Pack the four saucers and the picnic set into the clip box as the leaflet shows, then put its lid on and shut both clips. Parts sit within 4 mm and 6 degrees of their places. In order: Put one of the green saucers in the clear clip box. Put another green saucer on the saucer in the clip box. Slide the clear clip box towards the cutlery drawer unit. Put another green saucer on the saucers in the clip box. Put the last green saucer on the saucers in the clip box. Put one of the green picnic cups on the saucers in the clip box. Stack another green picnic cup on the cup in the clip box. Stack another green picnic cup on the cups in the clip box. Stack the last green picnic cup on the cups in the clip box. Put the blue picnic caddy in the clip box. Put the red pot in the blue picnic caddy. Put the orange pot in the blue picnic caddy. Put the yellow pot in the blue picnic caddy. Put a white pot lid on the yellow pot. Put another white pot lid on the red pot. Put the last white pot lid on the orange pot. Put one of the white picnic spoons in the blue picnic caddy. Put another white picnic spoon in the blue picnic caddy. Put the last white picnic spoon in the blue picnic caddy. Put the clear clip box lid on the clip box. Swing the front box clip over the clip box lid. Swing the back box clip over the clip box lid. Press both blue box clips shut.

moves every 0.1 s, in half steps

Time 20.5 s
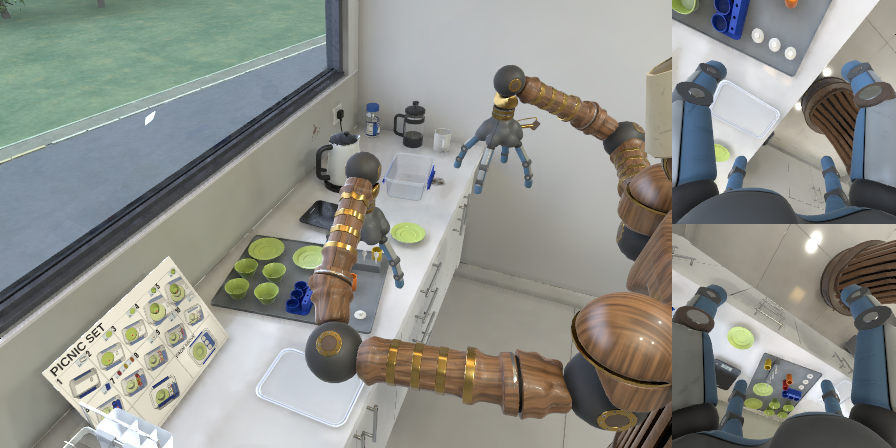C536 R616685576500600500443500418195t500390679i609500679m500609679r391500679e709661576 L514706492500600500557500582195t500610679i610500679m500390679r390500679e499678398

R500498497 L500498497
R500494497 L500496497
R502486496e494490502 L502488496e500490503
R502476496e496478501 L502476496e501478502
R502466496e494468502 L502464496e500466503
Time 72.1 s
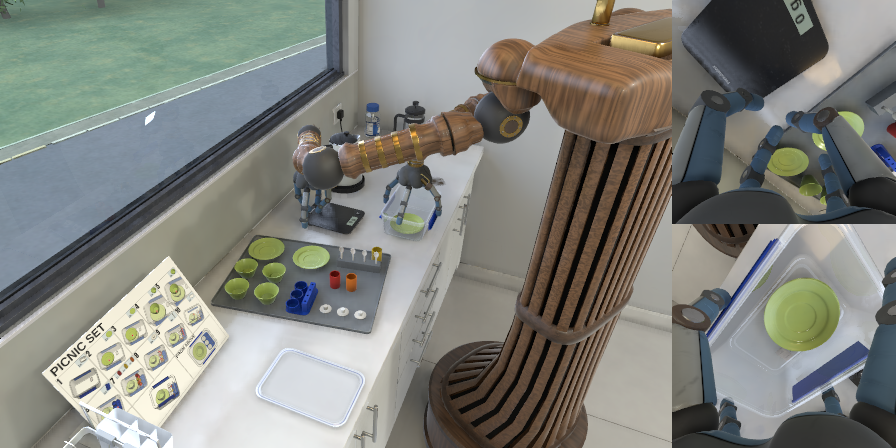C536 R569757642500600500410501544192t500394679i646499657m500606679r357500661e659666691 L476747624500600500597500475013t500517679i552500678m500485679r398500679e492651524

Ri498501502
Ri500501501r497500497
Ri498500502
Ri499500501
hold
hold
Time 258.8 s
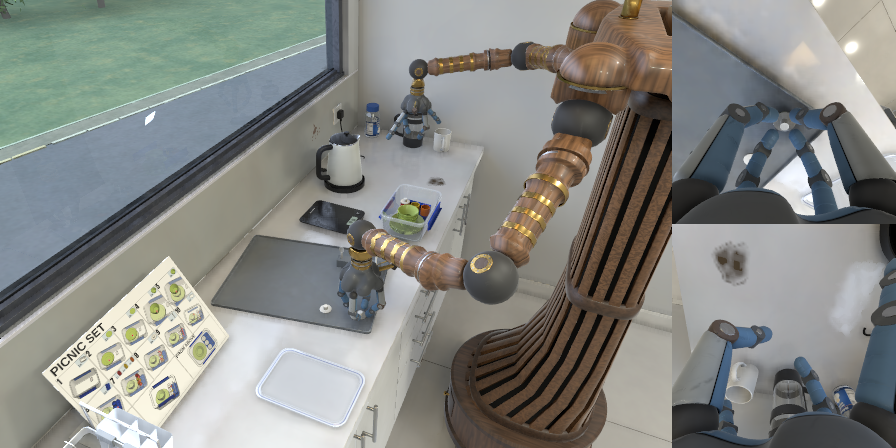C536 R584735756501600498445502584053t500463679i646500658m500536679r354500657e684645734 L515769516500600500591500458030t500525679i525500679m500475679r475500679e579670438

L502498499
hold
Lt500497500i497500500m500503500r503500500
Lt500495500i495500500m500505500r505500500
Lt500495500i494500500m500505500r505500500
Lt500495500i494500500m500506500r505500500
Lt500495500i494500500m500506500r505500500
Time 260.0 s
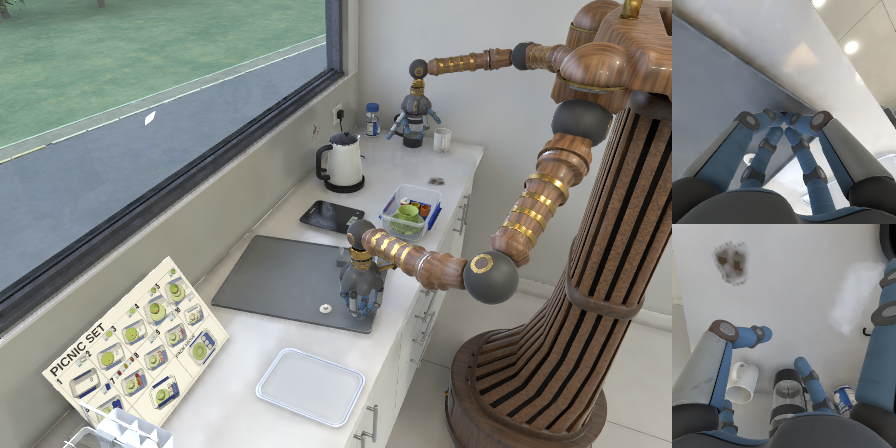C536 R584735756501600498445502584053t500463679i646500658m500536679r354500657e684645734 L516769516500600500591500458010t500514680i514500680m500485680r485500680e579669438

Lt500491494i485500491m500515491r515500491
Lt500490493i484499490m500516490r516500490
Lt500490494i485499491m500515491r515500491
L502496499t500492496i487500493m500512493r513500493
L502480499t500494496i490500494m500510494r510500494
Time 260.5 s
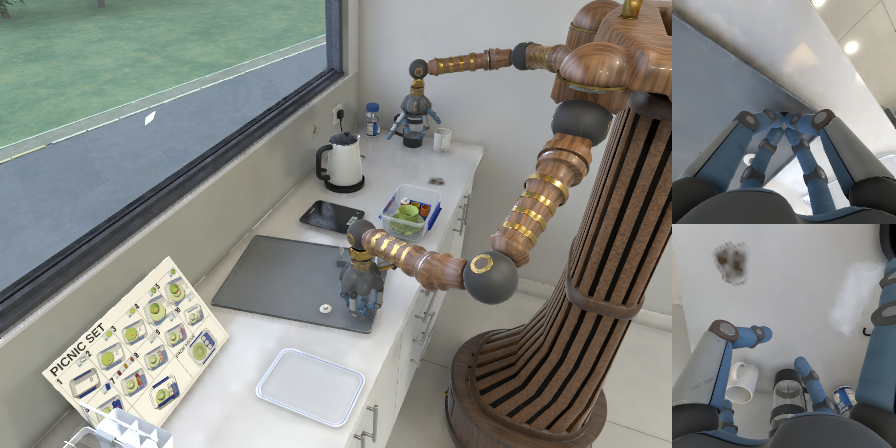C536 R584735756501600498445502584053t500463679i646500658m500536679r354500657e684645734 L516769516500600500591500458008t500514678i513500679m500486679r486500679e579669438

L502460499
L503440500t500493496
L505428506m500510495e485466492
L514418522500504500500e476462497
L523414541500508500500t500491495i487499493m500512493r513499493e470464505
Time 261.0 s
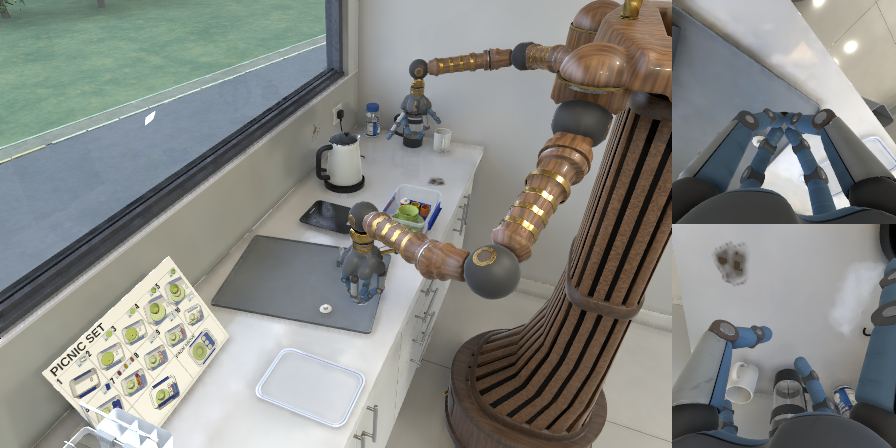C536 R584735756501600498445502584053t500463679i646500658m500536679r354500657e684646734 L517753519499600500590501457009t500514678i513501679m500486679r485500679e577662435

L534426563500512497500i486500492m500514492r514499492
L542442578500514497500t500490495i485500492m500515492r515499492
L550464590500516500500
L552480595500516500500e448504556
L552490598500516500500t500492496i488500493m500513493r513500493e445508564
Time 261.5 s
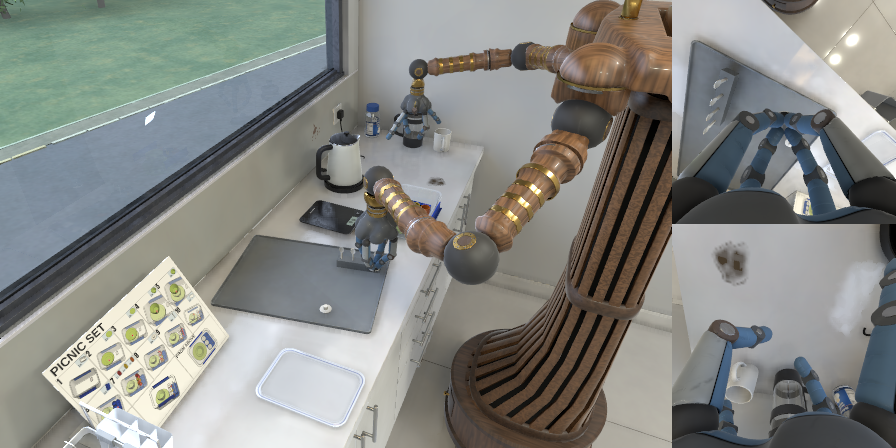C536 R584735756501600498445502584053t500463679i646500658m500536679r354500657e684645734 L528739540499600500584501446008t500514678i513500679m500486679r485500679e567659443

L550494597502518499500t500494496i490500494m500510494r511500494e447514570
L552498595502518499500e451518575
L553500594502516499500e454518581
L553500594500516500500e455518585
L551500594500518500500e456516589
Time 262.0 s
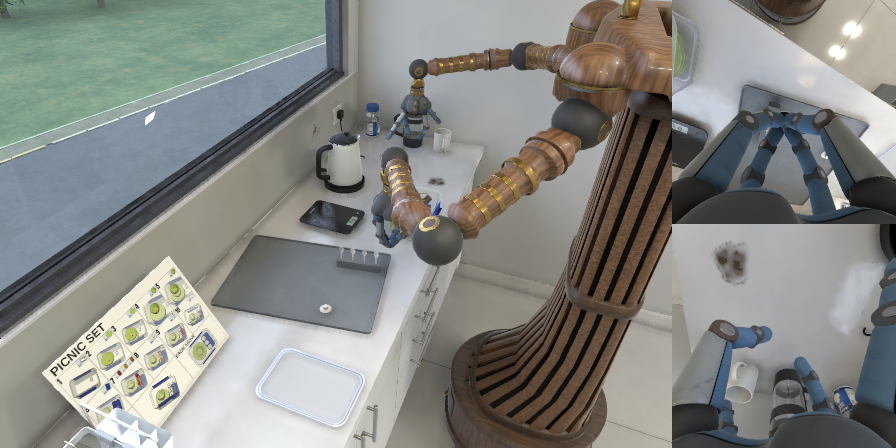C536 R584735756501600498445502584053t500463679i646500658m500536679r354500657e684645734 L542739567500600499574500433009t500514678i513501679m500486679r485500679e554663463

L549500595502518499500e460516594
L551498594502516499500e464514595
L551498594503516500500e470512599
L552498595503518500500e475512605
L553498594503518500500e479510606
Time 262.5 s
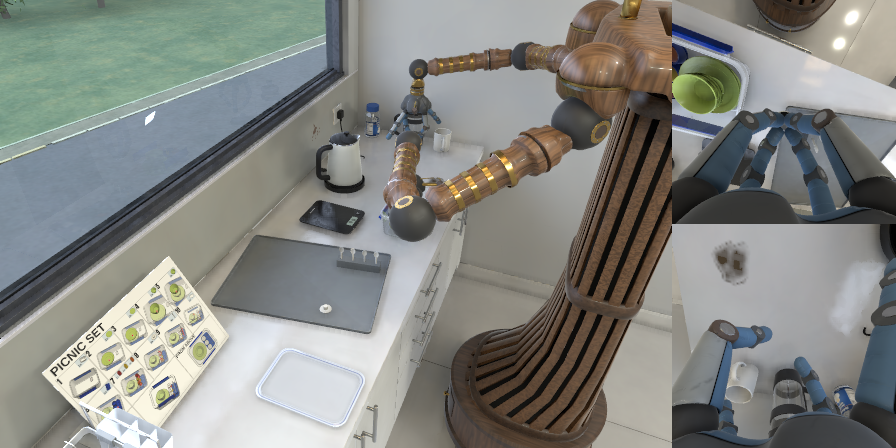C536 R584735756501600498445502584053t500463679i646500658m500536679r354500657e684645734 L555739593500600499562500422009t500514678i513501679m500486679r485500679e544666490

L552498593501516502500t500492496i488500493m500512493r512499493e483508605
L551498591501516502500t500491496i487500493m500513493r514499493e489506608
L551498591502518499500e495504606
L552500593502518499500t500490495i485500492m500515492r515499492e500502606
L552500593503516500500r515499491e506500607
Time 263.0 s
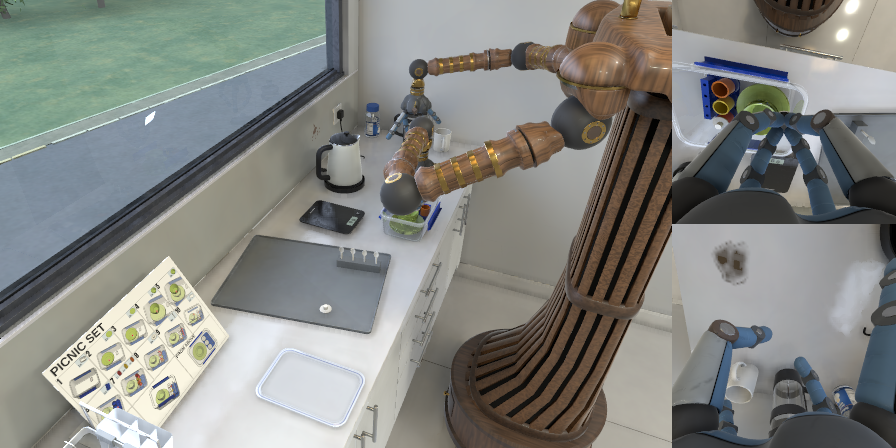C536 R584735756501600498445502584053t500463679i646500658m500536679r354500657e684645734 L569739620500600499549499413008t500514679i513501679m500486679r486500679e541667520

L552502593503516500500e510500606
L552504590503516500500e516500603
L549506582503516500500e519498595
L539506572503514500500
L527504548503510500500
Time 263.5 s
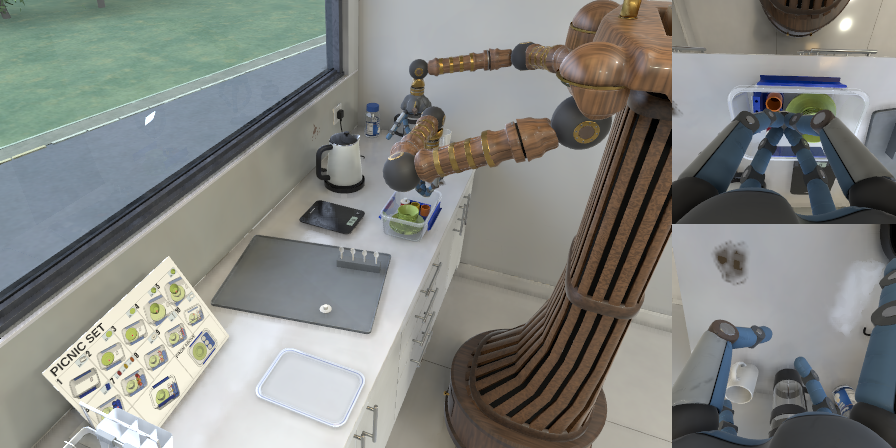C536 R584735756501600498445502584053t500463679i646500658m500536679r354500657e684645734 L582741644500600499536499407008t500514679i513501679m500486679r486500679e546667546

L515504526
L506500510503502500500
L504500502
hold
hold
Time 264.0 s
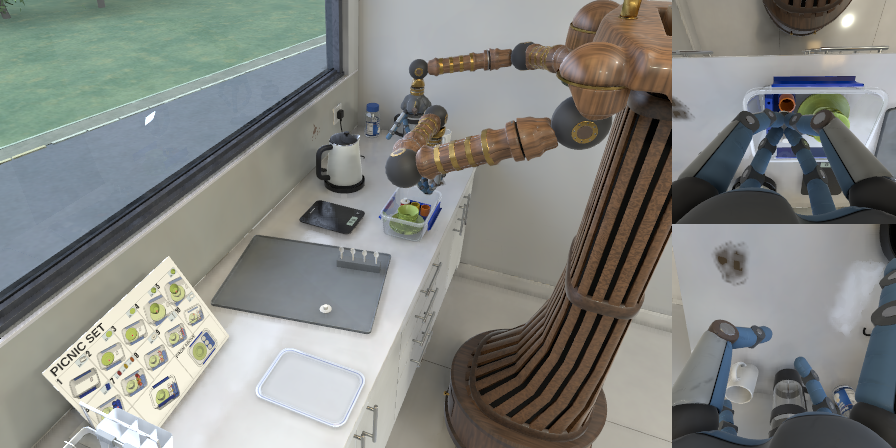C536 R584735756501600498445502584053t500463679i646500658m500536679r354500657e684645734 L584741648500600500533500406008t500514679i513501679m500486679r486500679e547667550

L500498497
hold
hold
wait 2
L500498494
hold
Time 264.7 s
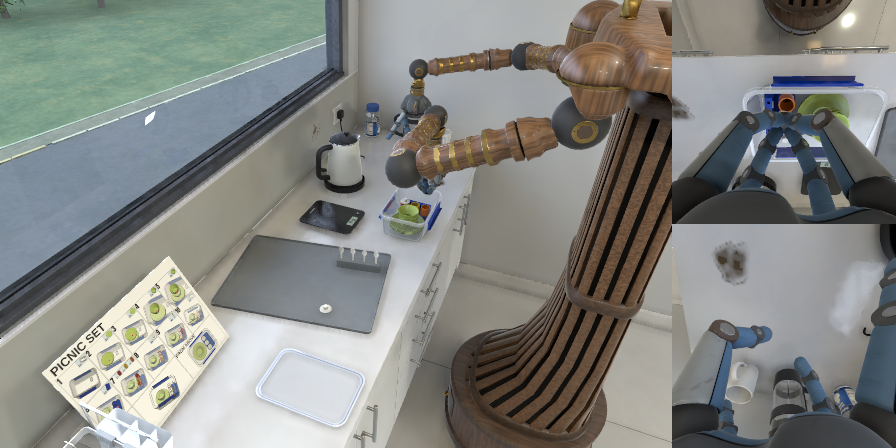C536 R584735756501600498445502584053t500463679i646500658m500536679r354500657e684645734 L584741648500600500533500406008t500514679i513501679m500486679r486500679e547667550

hold
hold
L499514493
L496530490
L496546490
L498552494501498502500e510516502
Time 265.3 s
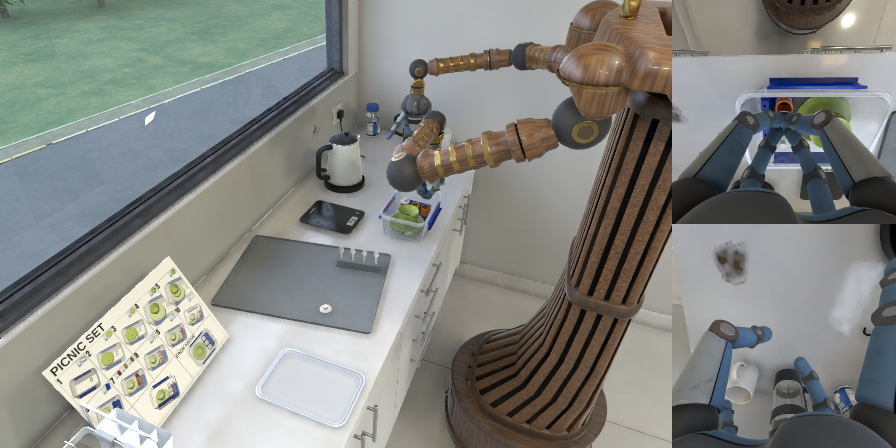C536 R584735756501600498445502584053t500463679i646500658m500536679r354500657e684645734 L583747647500600500533500406008t500514679i513501679m500486679r486500679e548670548

L499540496e508510506
L500524497
L503512497500500500500
hold
hold
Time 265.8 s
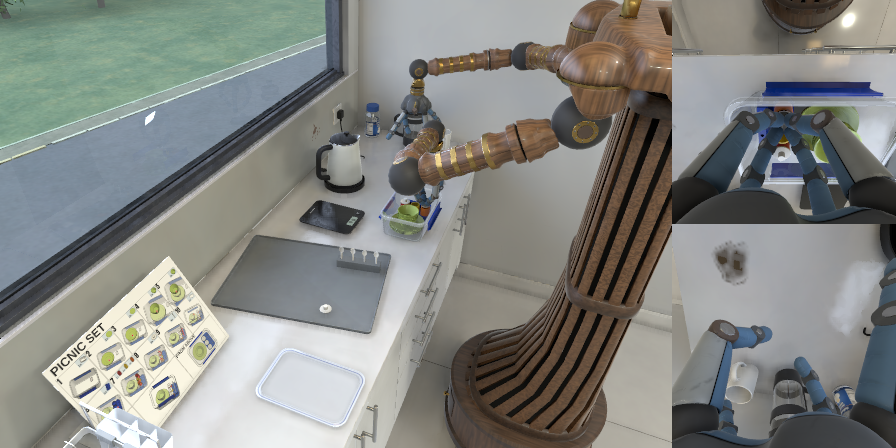C536 R584735756501600498445502584053t500463679i646500658m500536679r354500657e684645734 L583754647500600500534500406008t500514679i513501679m500486679r486500679e549672548

hold
hold
L502502499
L502506499500502500500
L503508497
L503508497
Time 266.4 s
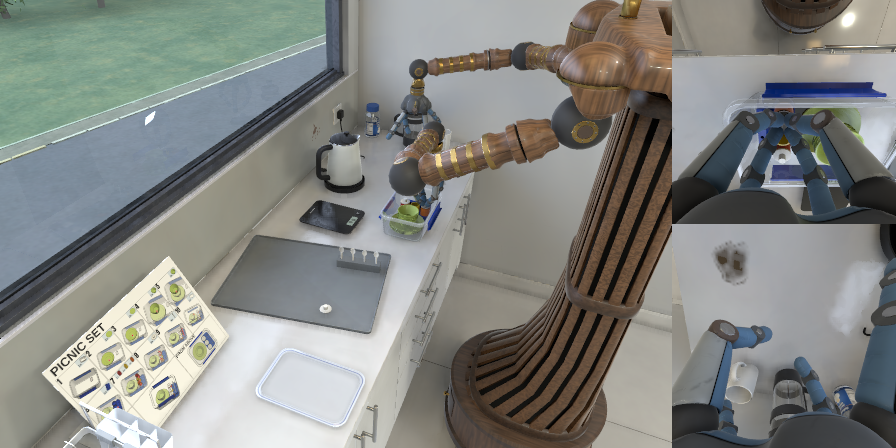C536 R584735756501600498445502584053t500463679i646500658m500536679r354500657e684645734 L583756647500600500533500406008t500514679i513501679m500486679r486500679e550673549

L502508499
L500506497
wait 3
Lt500495497i492500496m499508496r508500496
Lt500500501i499500500m500501500r501500500
Lt500501500i501500500m500499500r499500500
Lt500502500i502500500m500498500r499500500
Lt500502499i502500499m500498499r498500499
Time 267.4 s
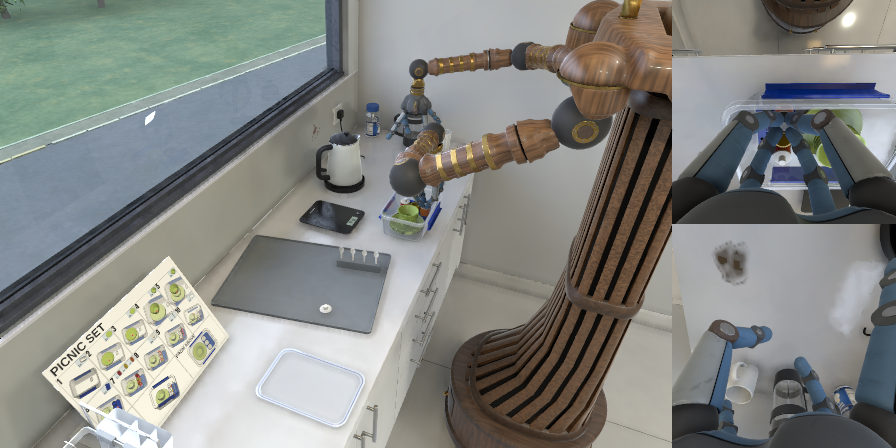C536 R584735756501600498445502584053t500463679i646500658m500536679r354500657e684645734 L583757647500600500533500406012t500515679i514500679m500484679r484500679e550673549

Lt500503499i503500499m500498499r498500499
Li504500500m500498499r498500499
Lt500501500m500498500r498500500
L503490497i505501502r499500500
L504472499
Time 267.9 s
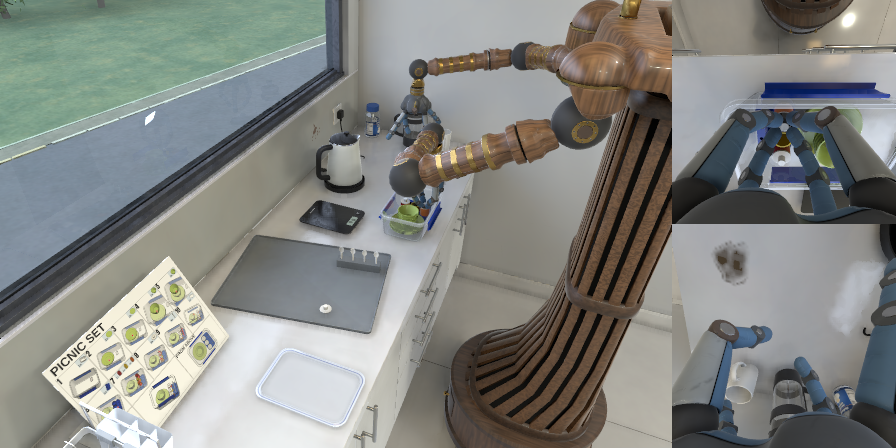C536 R584735756501600498445502584053t500463679i646500658m500536679r354500657e684645734 L583756647500600500533500406017t500518678i516500678m500482678r481500679e550673548

L504450499i504502502r501500500
L502432499e485470508
L487432482500496500500i500499500e479468489
L463444452500490500500e474478456
L445464428500486500500i499499499e475490426
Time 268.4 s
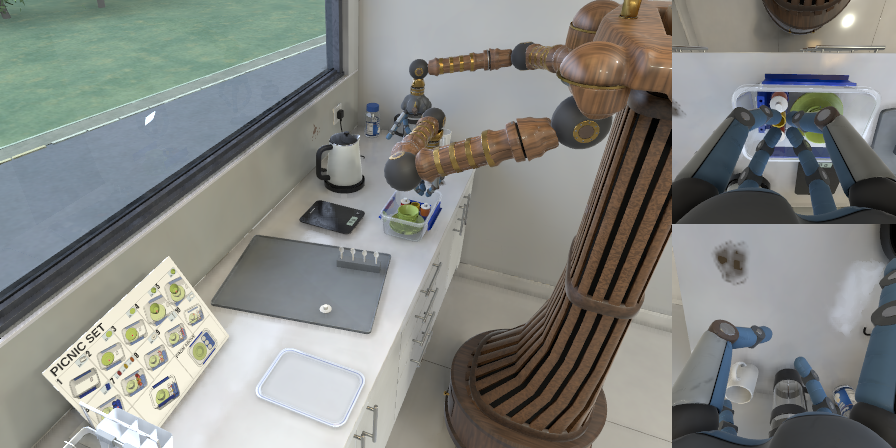C536 R584735757501600498445502584053t500463679i646500658m500536679r354500657e684645734 L580741643499600500537501407017t500518678i519500679m500481679r482500679e545667544

L436482415500482500500e479496412
L436490412499482498500e483498408
L437494414499482498500e489500411
L439494415497480500500e493498413
L439494415498480501500e497496415
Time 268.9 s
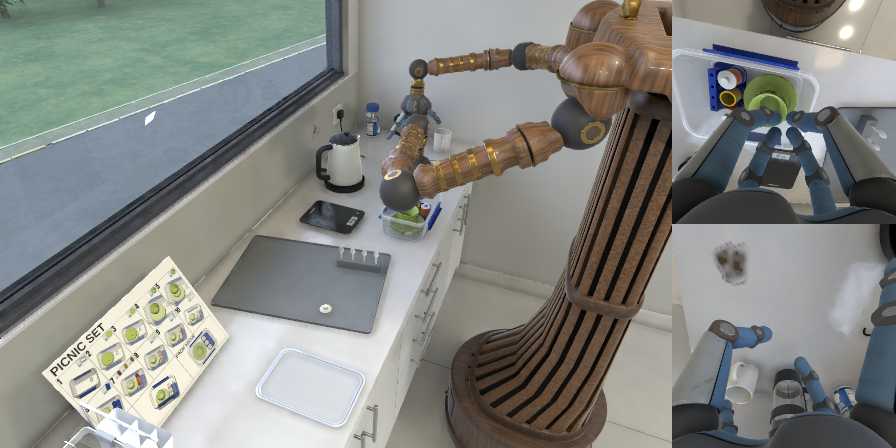C536 R584735756501600498445502584053t500463679i646500658m500536679r354500657e684645734 L563738620500600501552501415017t500518679i518500679m500481679r482500679e541667518

L439496415500482500500e501496414
L437496414499482498500e504494414
L433496412497482500500e508492418
L435498414498482501500e511492421
L437498414500480500500e515494423
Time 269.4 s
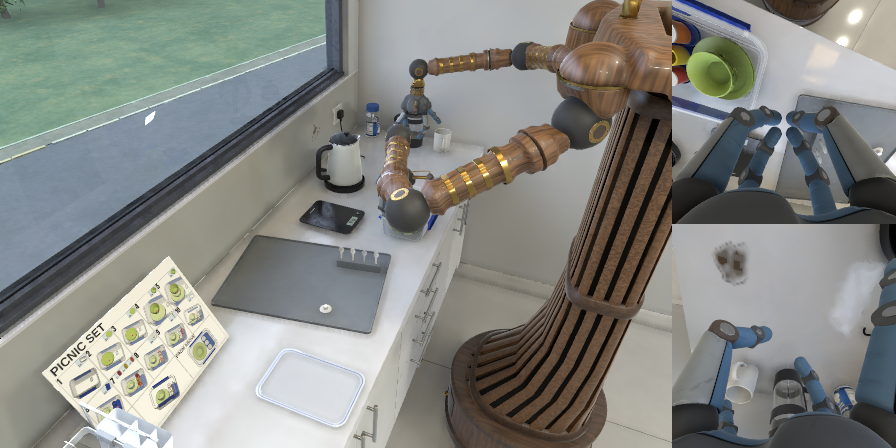C536 R584735756501600498445502584053t500463679i646500658m500536679r354500657e684645734 L545737597500600500566501425017t500518679i518500679m500481679r482500679e543665492

L437500414500480500500e517494426
L437500414498482501500e519490430
L436500412498482501500e521490436
L435500414500480500500e522492440
L435500414500480500500e522492446
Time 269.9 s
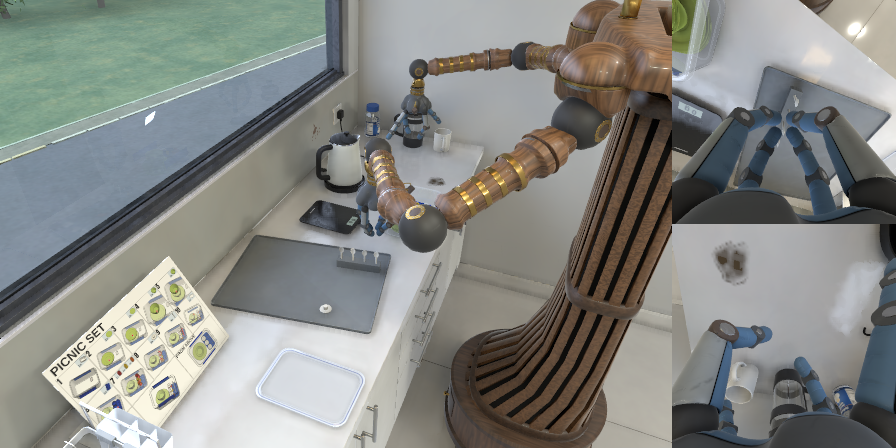C536 R584735756501600498445502584053t500463679i646500658m500536679r354500657e684645734 L527737574500600501579501438017t500518679i518500679m500481679r482500679e549663471

L436502415498482501500e522492449
L439506415498482501500e521492455
L439512415500482500500e521496460
L440518417500482500500e522500465
L440522417500482500500e520502472
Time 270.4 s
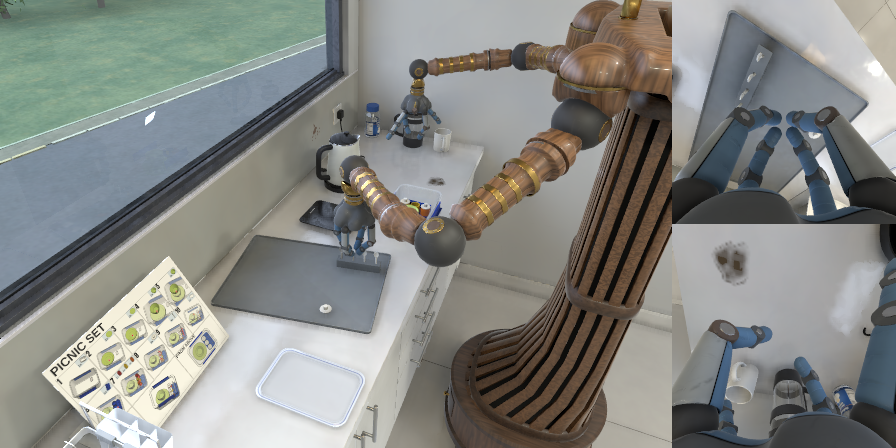C536 R584735756501600498445502584053t500463679i646500658m500536679r354500657e684646734 L510740552500600500588500453017t500518679i518500679m500481679r482500679e556662458

L439524418498482501500e518506479
L439526418498482501500e515504481
L440530420498482501500e514504485
L443528423500482503500e509502489
L449524430500484503500
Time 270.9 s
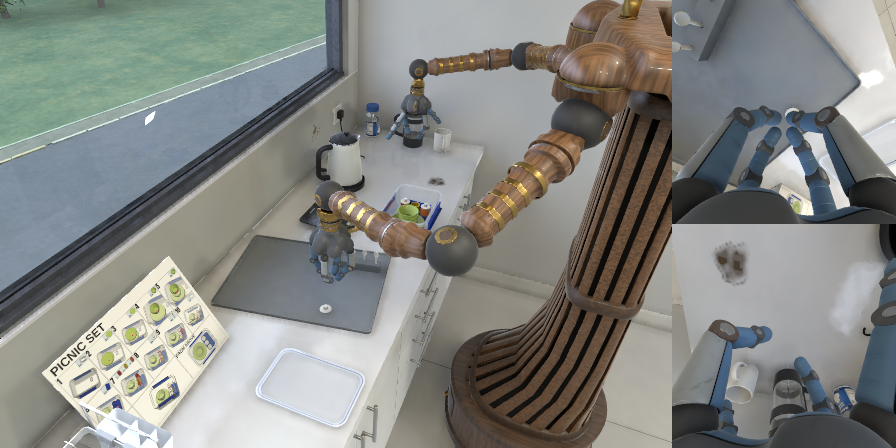C536 R584735756501600498445502584053t500463679i646500658m500536679r354500657e684645734 L493748530500600500595500468017t500518679i518500679m500481679r482500679e561663452

L461516446500488503500
L477510467498492501500
L490504482
L496500493
hold
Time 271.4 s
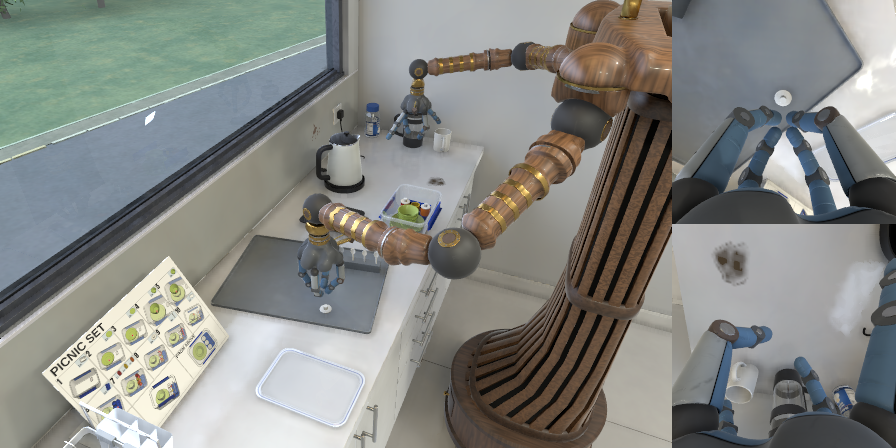C536 R584735756501600498445502584053t500463679i646500658m500536679r354500657e684645734 L486751521500600500597500475017t500518679i518500679m500481679r482500679e562663451

L500500500
L502500499
hold
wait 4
L503498503
hold
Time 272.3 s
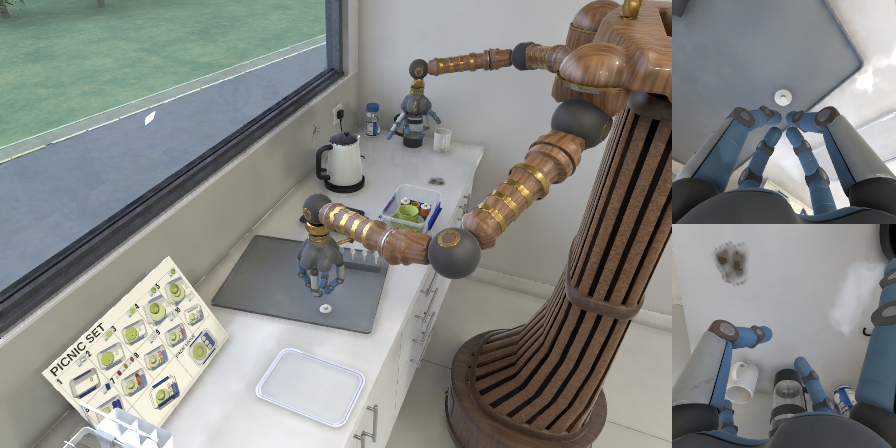C536 R584735756501600498445502584053t500463679i646500658m500536679r354500657e684645734 L486751522500600499597500475017t500518679i518500679m500481679r482500679e562664451

hold
hold
L506516500t500506500i506500500m500494500r494500500
L508534503t500507500r493500500
L510544505503498500500
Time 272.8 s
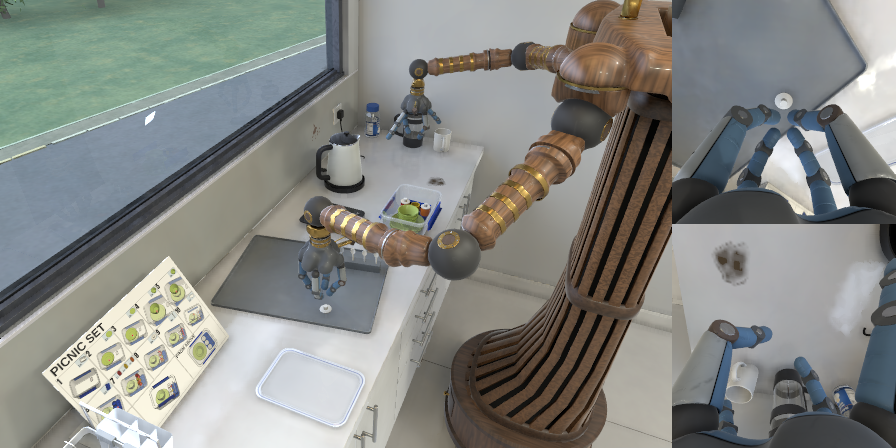C536 R584735756501600498445502584053t500463679i646500658m500536679r354500657e684645734 L487754522500600499597500475022t500521678i521500678m500479678r480500678e563666452

L510546505e502522514
L510546505e500520516
L508546503e499520517
L506540500
L502528499
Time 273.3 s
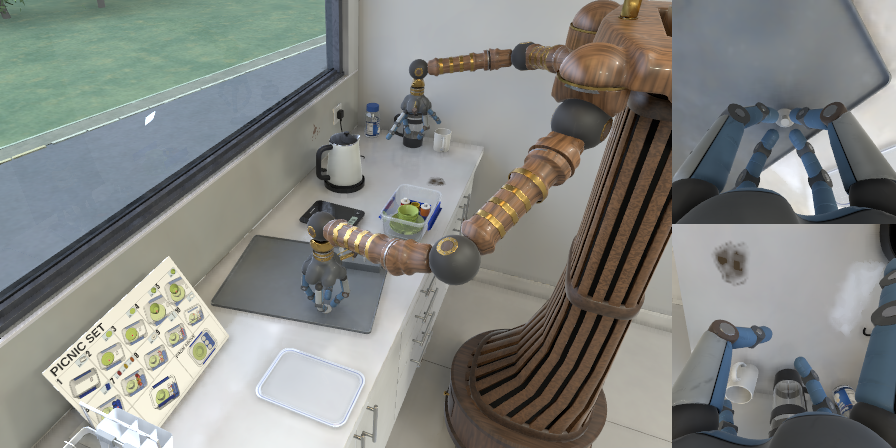C536 R584735756501600498445502584053t500463679i646500658m500536679r354500657e684646734 L489767524500600501597500475030t500525679i524500679m500476679r475500679e564671455

L503514497
hold
hold
hold
Lt500498500i498500500m500502500r502500500
Lt500496500i495500500m500504500r504500500
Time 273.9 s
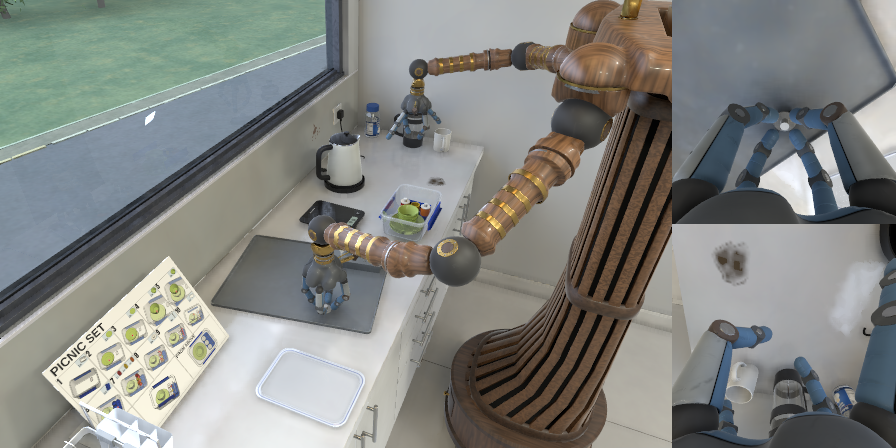C536 R584735756501600498445502584053t500463679i646500658m500536679r354500657e684645734 L489769523500600500597500475029t500524679i524500679m500476679r475500679e564672455

Lt500496500m500504500r504500500
Lt500496500i495500500m500505500r505500500
Lt500496500i495500500m500505500r505500500
Lt500496500i495500500m500505500r505500500
Lt500496500i495500500m500505500r505500500
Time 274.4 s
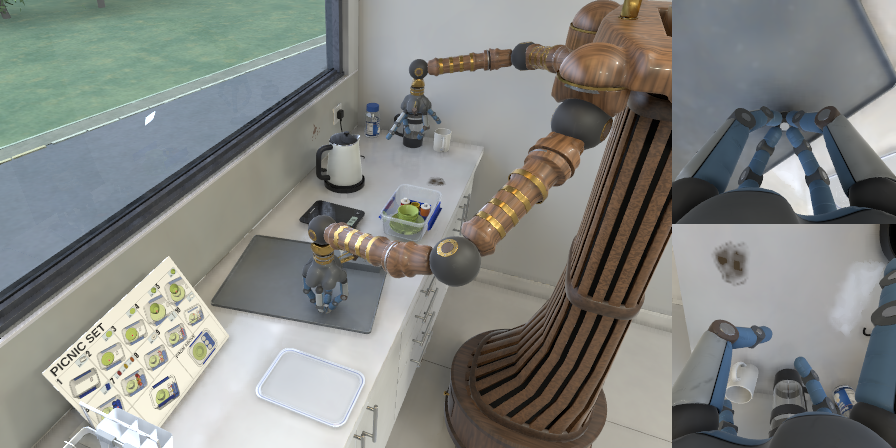C536 R584735756501600498445502584053t500463679i646500658m500536679r354500657e684645734 L489769523500600500597500475016t500518679i517500679m500482679r482500679e564672455

Lt500496500i494500500m500505500r505500500
Lt500496501i494500500m500505500r506500500
Lt500499499i497500498m500503498r503500498
Lt500495496i491500494m500509494r509500494
L502502499t500492494i486500490m500514491r514500490
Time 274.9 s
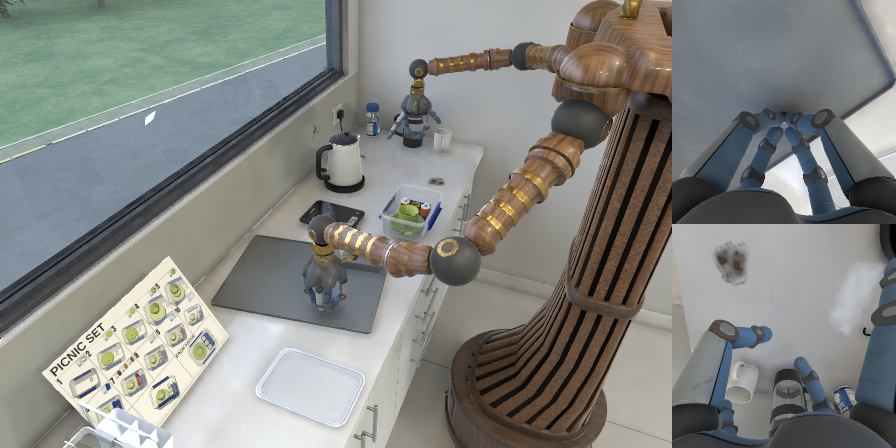C536 R584735756501600498445502584053t500463679i646500658m500536679r354500657e684645734 L489769523500600500597500475010t500515679i514500680m500486679r485500679e564672455

Lt500490494i484500490m500515491r516500490
Lt500491495m500514492r515500491
hold
hold
L502480499
L502460499
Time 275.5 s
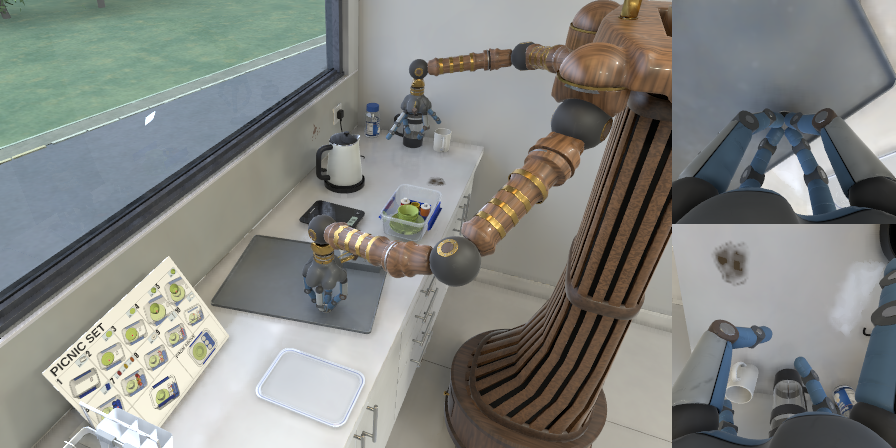C536 R584735756501600498445502584053t500463679i646500658m500536679r354500657e684645734 L489768524500600501597500475009t500514678i513500679m500486678r485500678e564672455

L503442500
L505432503500502500500e486468491
L515420517500504500500e483462493
L526416536502508499500e480464499
L538426555500512497500
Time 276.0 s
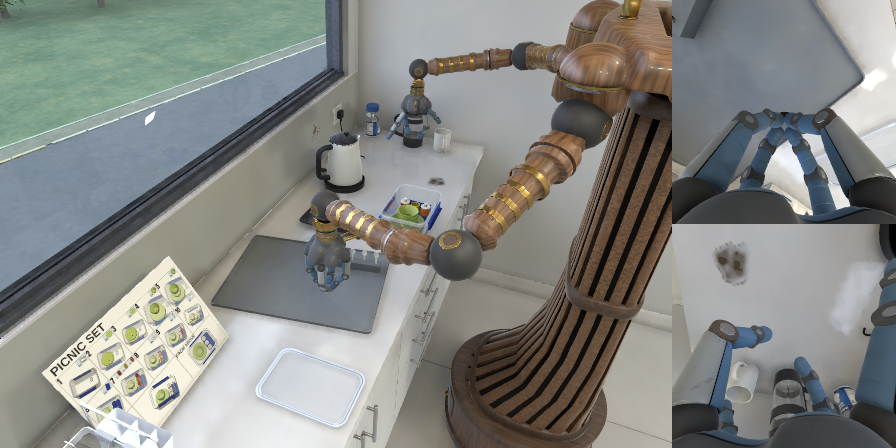C536 R584735756501600498445502584053t500463679i646500658m500536679r354500657e684645734 L492749528499600501596501472009t500514678i513500679m500486678r485500678e563663451

L546442571499516498500
L554460580500518500500
L560476583500518500500e472494535
L560488586500518497500
L560494586500520497500
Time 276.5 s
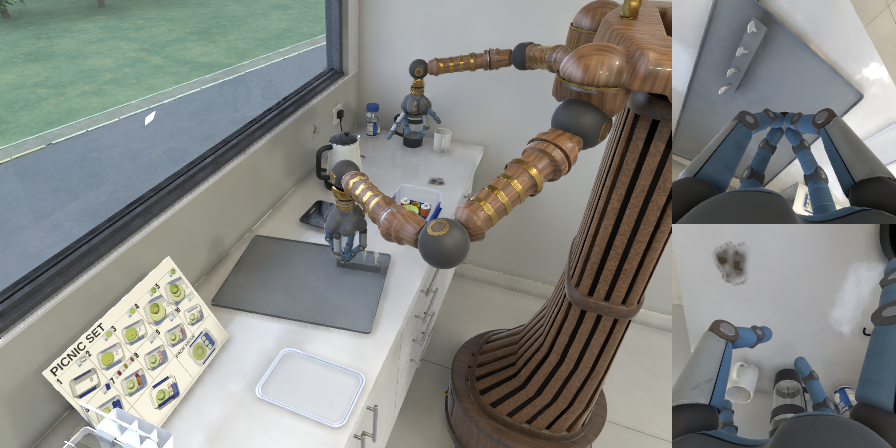C536 R584735756501600498445502584053t500463679i646500658m500536679r354500657e684645734 L506739549499600500590501457009t500514678i513500679m500486678r485500678e556661457

L561498588502520499500e471508552
L563498586502520499500
L563498586502520499500
L561498585500518500500e472510565
L560498583500518500500e470504569
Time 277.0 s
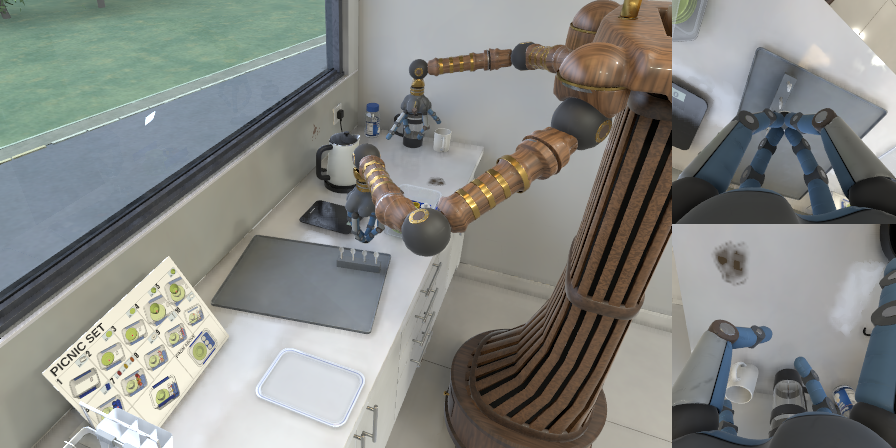C536 R584735756501600498445502584053t500463679i646500658m500536679r354500657e684645734 L522739573500600500581500441009t500514678i513500679m500486678r485500678e549664472

L558498585502520499500e473506572
L558500585502520499500e477508576
L558500585503520500500e478506581
L558498585503520500500
L558498585500518500500
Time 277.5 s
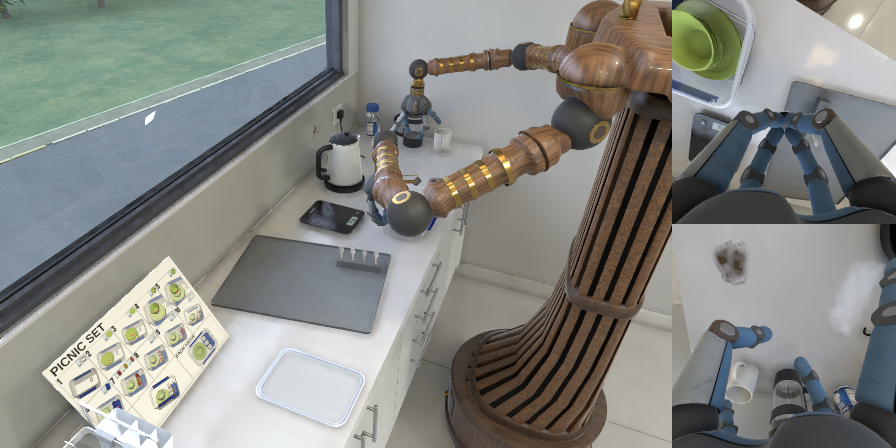C536 R584735756501600498445502584053t500463679i646500658m500536679r354500657e684646734 L538739597500600500568500427009t500514678i513500679m500486678r485500678e543665492

L560498586500518500500m499513492
L561500588503520500500e490502594
L560500586503520500500e493496594
L560498583502518499500e498498598
L560500583502518499500e504502598
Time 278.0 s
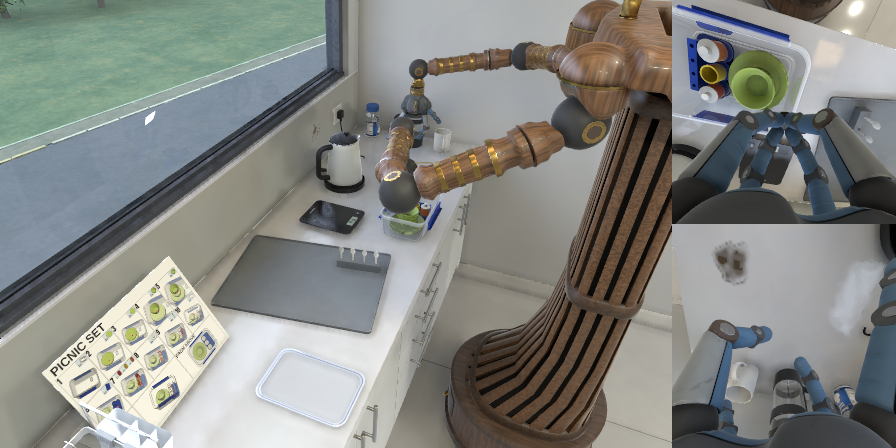C536 R584735756501600498445502584053t500463679i646500658m500536679r354500657e684645734 L554739621501600500555499416008t500514678i513501679m500486678r485501678e540665518

L560502583501520502500e508500597
L560502583501520502500e512498599
L560502583503518500500e518500596
L553504576503516500500e520498586
L546504564503516500500e521498575
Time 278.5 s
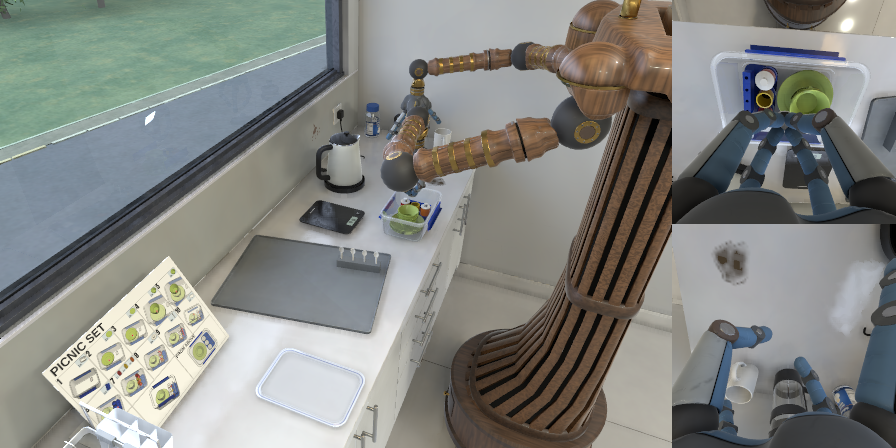C536 R584735756501600498445502584053t500463679i646500658m500536679r354500657e684645734 L569740645500600500539499408008t500514678i513501679m500486678r485501678e544664543

L533504543503512500500e517500552
L520504523
L508502509503502500500
hold
hold
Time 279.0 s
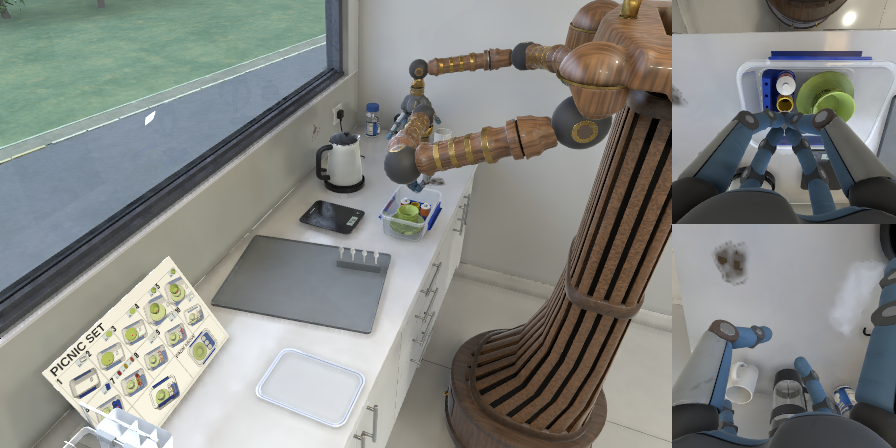C536 R584735756501600498445502584053t500463679i646500658m500536679r354500657e684645734 L574742652500600500534500406008t500514678i513501679m500486678r485501678e546665551

hold
L502498499
hold
hold
hold
Li485499492m499512494r515499492
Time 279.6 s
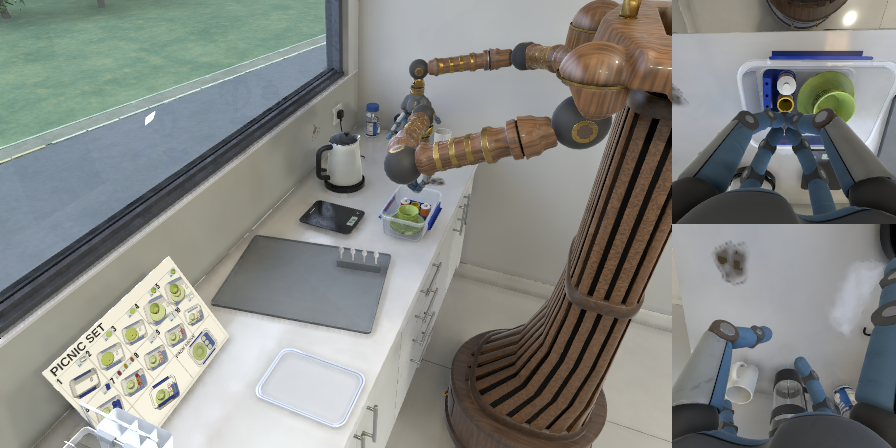C536 R584735756501600498445502584053t500463679i646500658m500536679r354500657e684645734 L574741652500600501534501406008t500514678i513501679m500486678r485501678e546665551

L502498496
L500498494
hold
Li485499491m499513492
hold
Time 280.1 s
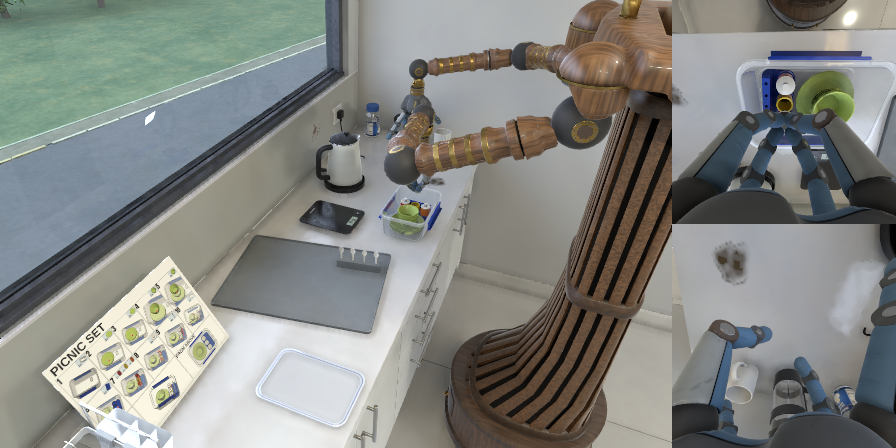C536 R584735756501600498445502584053t500463679i646500658m500536679r354500657e684645734 L574741652500600501534501406009t500514678i513500679m500486679r485500679e546665550

hold
L502514496498500501500
L500530497
L500546497
L500550497e511520506
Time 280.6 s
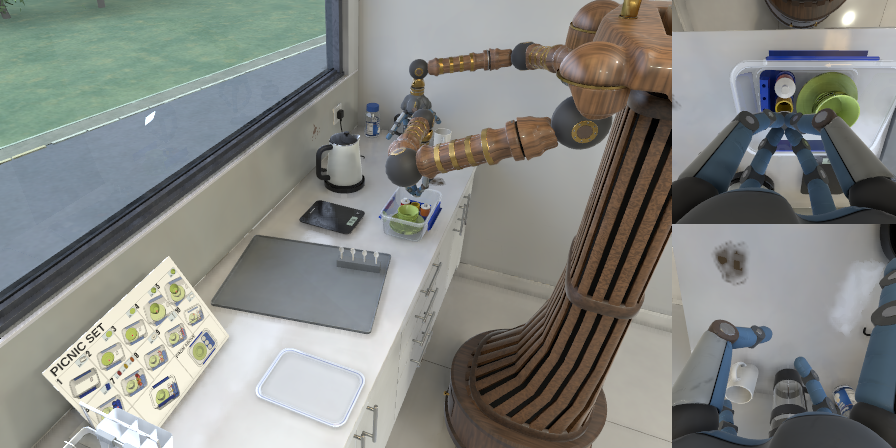C536 R584735756501600498445502584053t500463679i646500658m500536679r354500657e684645734 L574748652500600500534500406008t500514678i513500679m500486678r485500679e548668551

L502540496e508514506
L502522496
L502510496
hold
hold
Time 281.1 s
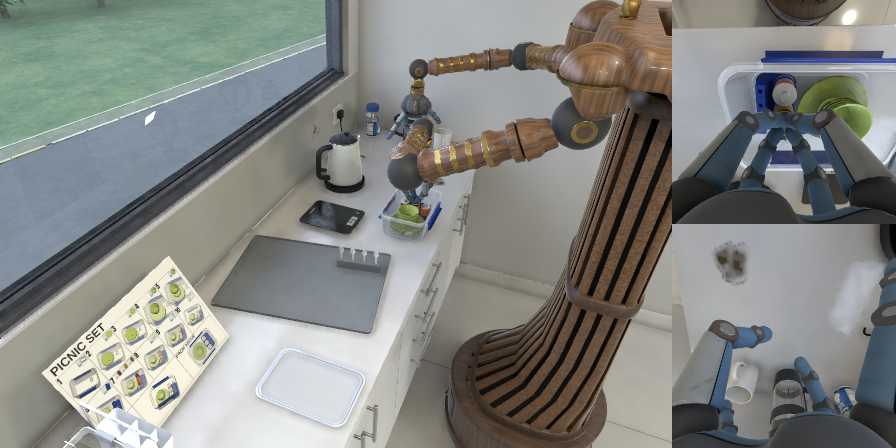C536 R584735756501600498445502584053t500463679i646500658m500536679r354500657e684645734 L574754651500600500534500406008t500514678i513500679m500486678r485500679e549670551

L500498497
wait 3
L502500499
L502504499
L502508499
L502510499
